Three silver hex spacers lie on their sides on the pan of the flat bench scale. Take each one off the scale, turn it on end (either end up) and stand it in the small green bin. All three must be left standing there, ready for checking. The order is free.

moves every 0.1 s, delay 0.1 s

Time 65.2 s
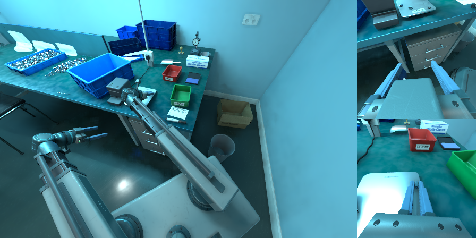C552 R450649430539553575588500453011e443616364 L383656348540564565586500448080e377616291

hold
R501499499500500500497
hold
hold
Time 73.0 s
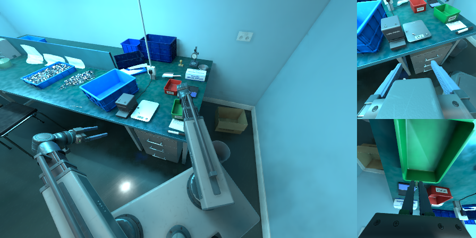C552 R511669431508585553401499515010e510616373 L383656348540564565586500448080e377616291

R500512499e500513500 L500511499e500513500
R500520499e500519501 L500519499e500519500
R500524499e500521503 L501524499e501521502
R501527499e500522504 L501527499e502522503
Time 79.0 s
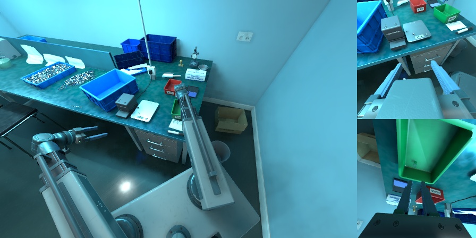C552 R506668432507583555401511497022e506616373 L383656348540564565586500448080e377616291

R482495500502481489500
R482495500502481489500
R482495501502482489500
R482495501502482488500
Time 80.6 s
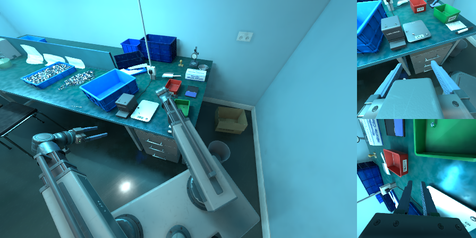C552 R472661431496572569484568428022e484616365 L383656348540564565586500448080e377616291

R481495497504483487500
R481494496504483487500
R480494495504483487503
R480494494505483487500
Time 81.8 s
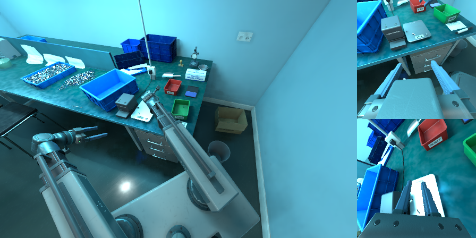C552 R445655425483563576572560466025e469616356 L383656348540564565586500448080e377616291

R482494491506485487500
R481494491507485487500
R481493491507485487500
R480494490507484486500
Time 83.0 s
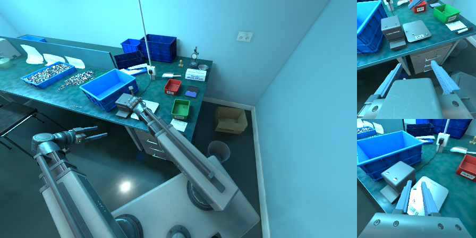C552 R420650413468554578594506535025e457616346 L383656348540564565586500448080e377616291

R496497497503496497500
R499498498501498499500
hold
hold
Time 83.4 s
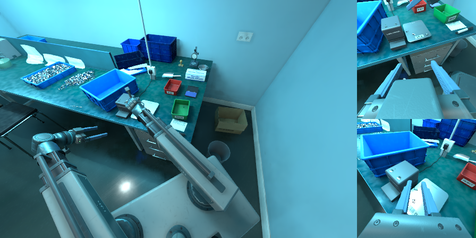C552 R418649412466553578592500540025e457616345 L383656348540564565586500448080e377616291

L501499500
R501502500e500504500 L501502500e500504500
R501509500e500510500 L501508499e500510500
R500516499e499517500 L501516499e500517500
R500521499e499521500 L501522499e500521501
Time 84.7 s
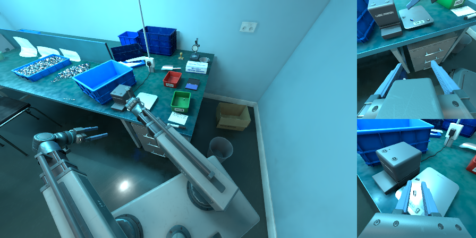C552 R418650412466554577592500540025e457616346 L383657348539566565586500448080e378616292

R500522500e499522500 L500523499e500522500
R500520500e500522499 L501520499e500522499
R501514499e501519498 L501514500e499519498
R501506499e501510498 L501506499e499510499
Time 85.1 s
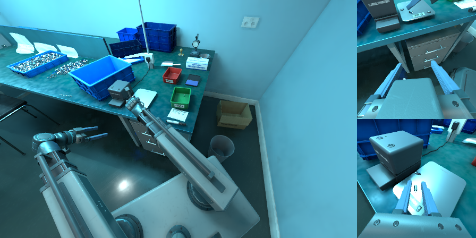C552 R418649412466553578592501540025e457616345 L383656348540564565586500448080e378616291

hold
hold
L500499500
L500499500
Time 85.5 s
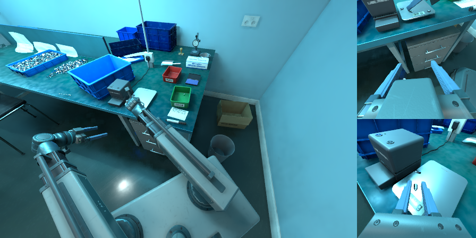C552 R418649412466553578592500540025e457616345 L383656348540564565586500448080e377616291

hold
R501501499 L501501499
R501506499e500507500 L501506499e500507500
R500508500e500510500 L501508500e500510500
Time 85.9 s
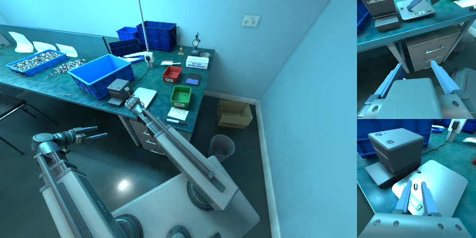C552 R418649412466553578592500540025e457616345 L383656348540564565586500448080e377616291

R500506500e499507500 L500505500e500507500
hold
hold
R501498499500499500496
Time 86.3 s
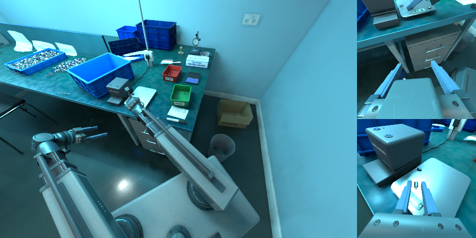C552 R418649412466553578592500540025e457616345 L383656348540564566586500448080e377616291

R501499499500497500500 L501499499
R501499499500497500500
R501499499500497500496
hold
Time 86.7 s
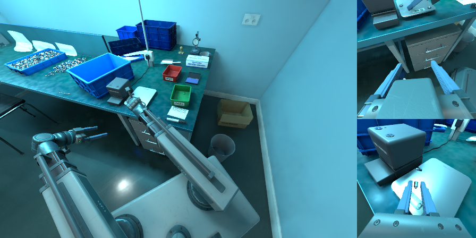C552 R418649412463553576590500544017e458616346 L383656348540564565586500448080e377616291

hold
hold
R500499499500500500496
hold
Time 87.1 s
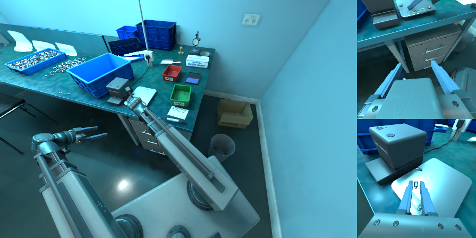C552 R418649412463553576590500544013e459616346 L383656348540564565586500448080e377616291

R500499499500500500497
R501499500
R501499500500500500497
hold
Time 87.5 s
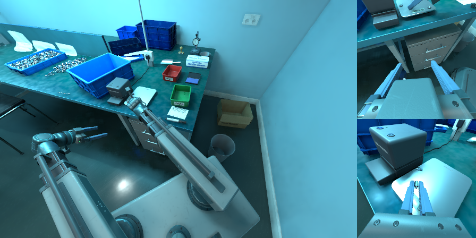C552 R418649412463553576590500544011e459616346 L383656348540564565586500448080e377616291

hold
hold
R501497500 L501497500
R501492500e500494500 L501492500e500494500
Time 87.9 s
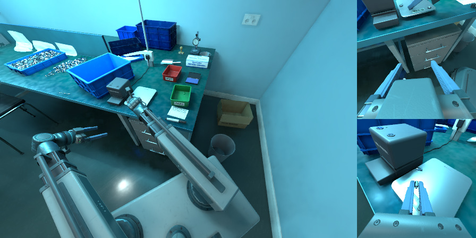C552 R418649412463553576590500544011e459616346 L383656348540564565586500448080e378616291

R500486499e499487500 L500486499e500487500
R500480499e499482499 L500480499e499482499
R501474499e500479498 L501474499e499479499
R501469499e501478497 L501469500e499478498
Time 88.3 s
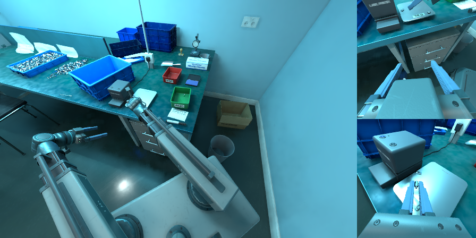C552 R418649412463553576590500544011e459616345 L383656348540564566586500448080e377616291

R501470499e501478498 L501471500e499478498
R500474500e500479500 L501474500e500479500
R500474500e500479500 L501474499e500479500
R501473500e500479499 L500473499e499479499
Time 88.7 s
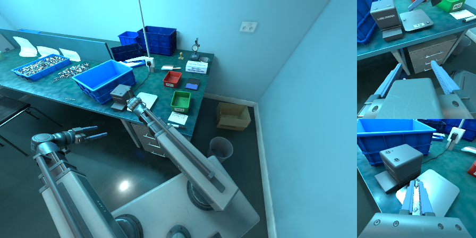C552 R418648412462552577590500544011e459616345 L383655348540563566586500448080e377616291

R501474499e500479499 L501474499e500479500
R501475499e500478500 L501474500e500478500
R501474499e500479500 L501474500e500479500
R501473500e500478499 L501473500e499478500
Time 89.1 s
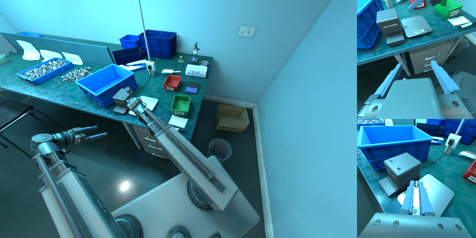C552 R418648412462552577590500544011e459616345 L383655348540563566586500448080e377616291

R501474500e500478500 L501474499e500478500
R501477500e499478501 L500477499e500478501
R501483499e498481502 L500483499e501481502
R500491499 L501491500
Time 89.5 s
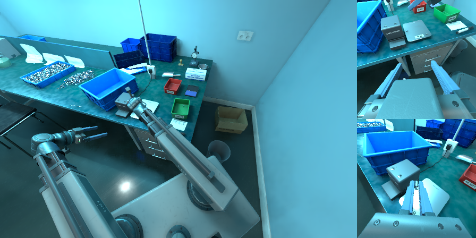C552 R418649412463553576590500544011e459616346 L383656348540564566586500448080e377616291

hold
hold
hold
R503498501499502501500
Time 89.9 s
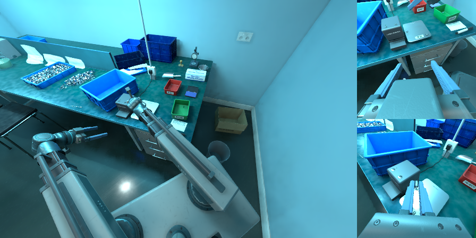C552 R418649412463553576590500544011e458616346 L383656348540564566586500448080e378616291

R505499502498503503500
R507500503497505505500
R509501504495508507500 L501498499
R513502506493510510500
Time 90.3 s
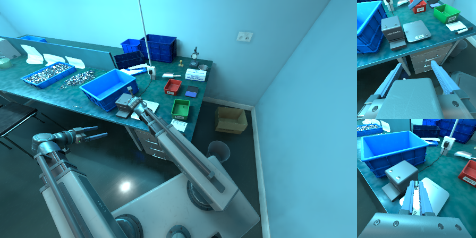C552 R421650413465554576593509536011e459616347 L383656348540564566586500448080e378616291

R516502507492512512500
R518503508492514512500
R518503508492515513500
R518503508492515514500
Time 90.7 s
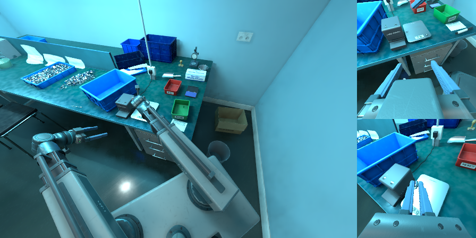C552 R428652417470557576594530515011e463616350 L383656348540564566586500448080e378616291

R518503508492515514500
R518503508492515513500
R518503508492516513500
R518503507493516513500
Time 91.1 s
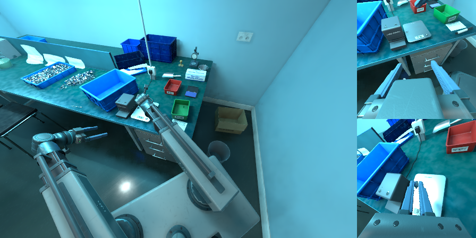C552 R435654421475561575586549488011e466616353 L383656348540564565586500448080e378616291

R519503507493515513500
R520503507493516514500
R519503507494516514500
R519503506494516513500
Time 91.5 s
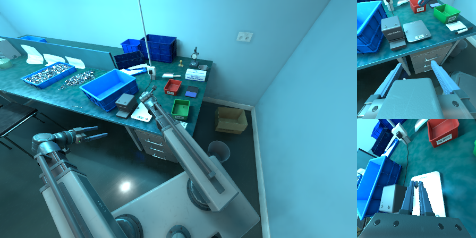C552 R443656424480564574568563464011e470616357 L383656348540564565586500448080e378616291

R519504506494516513500
R518503506494516513500
R518503505495517513500
R519503504495517514500
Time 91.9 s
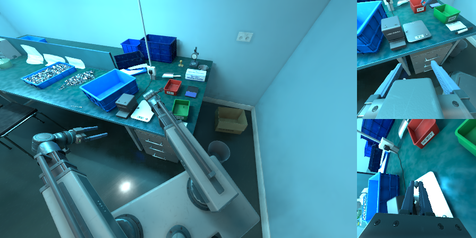C552 R451658427485567573543570443011e474616360 L383656348540564565586500448080e378616291

R518503504495516513500
R518503503495517513500
R519503503495517513500
R520503503495517513500
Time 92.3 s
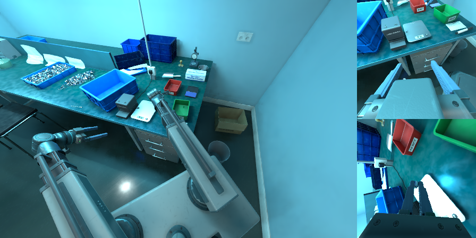C552 R459660429489570570512571431011e478616362 L383656348540564565586500448080e378616291

R520503503496517513500
R518503503496518513500
R518503503496518512500
R519503503496517512500
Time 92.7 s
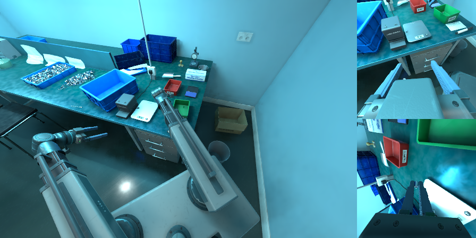C552 R467662431494573568479566427011e482616365 L383656348540564565586500448080e378616291

R519503502497517513500
R519502502497518513500
R519503502497519512500
R519503502497518512500
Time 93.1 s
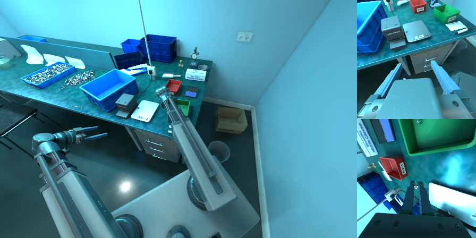C552 R476664432498576565448555434011e487616368 L383656348540564565586500448080e377616291

R518503502497518512500
R518503501497518512500
R518503500497519512500
R518502499498519511500
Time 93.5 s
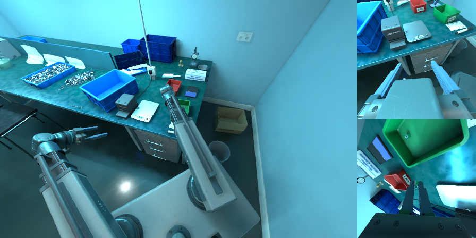C552 R484665433501579561422539451011e491616370 L383656348540565565586500448080e377616291

R518502499498518511500
R518503499498518511500
R517503499498519511500
R516502499498519511500
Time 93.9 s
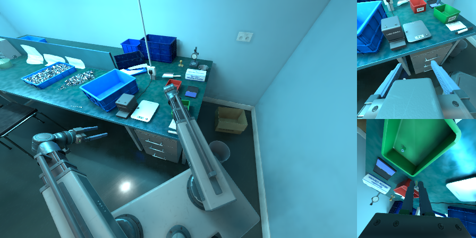C552 R491667433505581558406524474011e495616372 L383656348540564565586500448080e377616291

R517502499499519511500
R516502499499518510500
R516502499499517510500
R513502499499515508500
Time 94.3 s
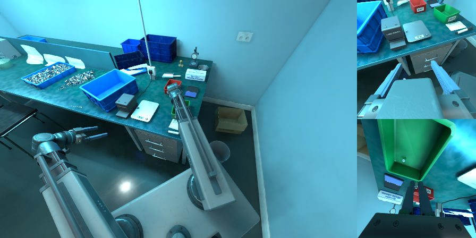C552 R498668432507583555400507501011e500616374 L383656348540565565586500448080e377616291

R510501499499512506500
R508500499500508504500
R506499499500506503500
hold
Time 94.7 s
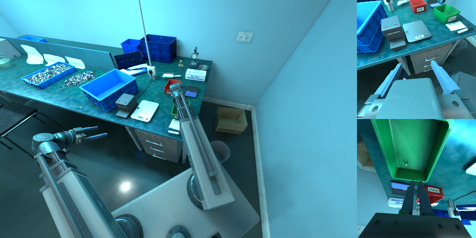C552 R502669432508585553401500515011e502616375 L383656348539565565586500448080e377616291

hold
hold
R500501499 L500501499
R500507499e500508500 L500507499e500508500
R500515500e501516500 L500515499e500516500
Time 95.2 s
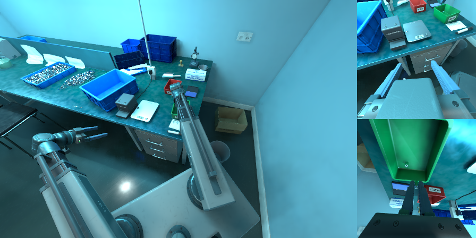C552 R502669432509585553401500516011e502616375 L383656348540564565586500448080e377616291

R501522500e501521502 L501522499e500521501
R501526499e501522503 L501526499e501522502
R500527499e501522503 L500526500e501522502
R500525499e500522502 L500525500e500522502
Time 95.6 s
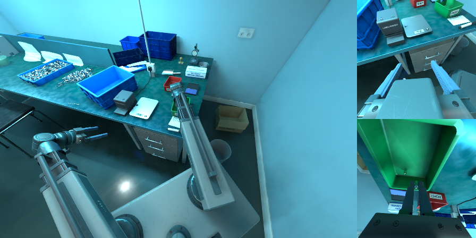C552 R502670432508586551401500516011e502616376 L383657348539566565586500448080e378616292

R500524499e501522500 L501523499e500522500
R500521499e500522498 L501520499e500522499
R500515500e500519496 L500514499e499519498
R501507499e500510498 L500507499e499510499
